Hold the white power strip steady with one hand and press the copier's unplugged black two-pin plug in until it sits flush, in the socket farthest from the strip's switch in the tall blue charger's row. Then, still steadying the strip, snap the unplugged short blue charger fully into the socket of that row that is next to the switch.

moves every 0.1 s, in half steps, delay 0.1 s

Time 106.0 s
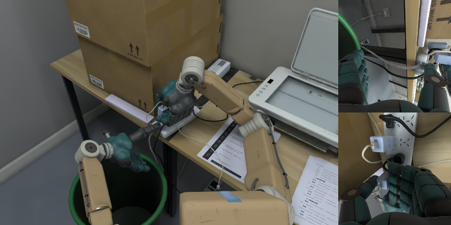C544 R493696450468593519561535429024t500445680i543495673m514495673r486495673l457494673e575688427 L471728439573546550539411525156t500599679i543407683m514407683r486407683l457407683e451705328

R509500507
R507502509500500498500 Lt500478509
R509502509 Lt500477509
R509502509
R507500507502502498500 Lt500477509
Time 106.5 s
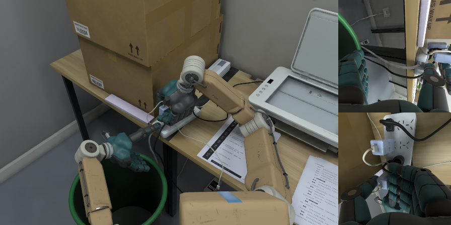C544 R495696452470593519561535429024t500445680i543495673m514495673r486495673l457495673e576688427 L471728439573546550538411524156t500598680i543407683m514407683r486407683l457407683e451705328

hold
Lt500476509
hold
Lt500476509
R502502504500500502500 Lt500476509
R500504504
R500506504500500500500 Lt500475509
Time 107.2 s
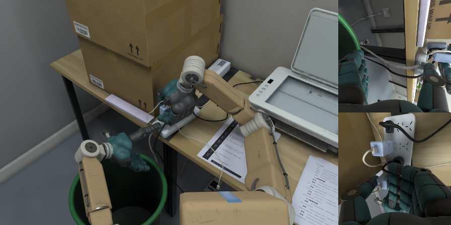C544 R495696452470593520561535429024t500445680i543495673m514495673r486495673l457495673e576688427 L471727439574545550538411524156t500598680i543407683m514407683r486407683l457407683e451704328

R500508504
R502510504
R502512504500500498500
R502514504
R500514504
